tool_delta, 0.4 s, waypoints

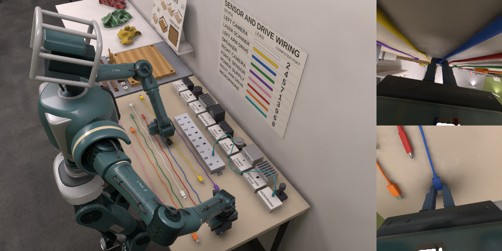R 121 1155 604, 0 100 0, 90 0 45, 16. L -184 1153 1199, -38 52 76, -89 0 -45, 16. Base. Camera 1167, 0 70 72, 100 0 0

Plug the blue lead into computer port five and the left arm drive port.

R506505458502503500484 L468494474500506501484 B500500500
